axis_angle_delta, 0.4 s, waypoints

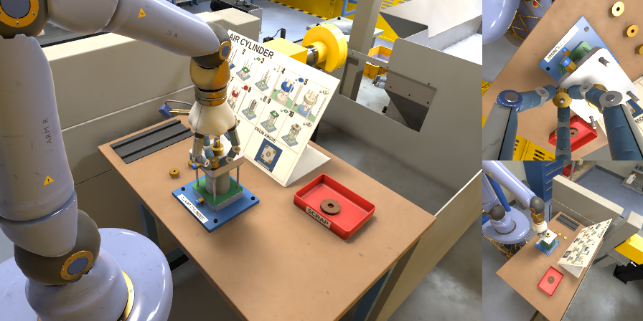R 394 31 162, 0 0 -100, 99 15 0, 20, tips 0 -18 145, 15 8 145, -16 11 145. Base. Camera 1 -407 646, 57 52 -64, 69 -72 3

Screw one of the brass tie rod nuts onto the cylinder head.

position: 0.0 0.0 0.0; rotation: 0.10 0.00 1.00 0.1; gripper: 2.8; thumb: 0.0 -0.4 0.0; index: 0.3 0.2 0.0; middle: -0.4 0.2 0.0
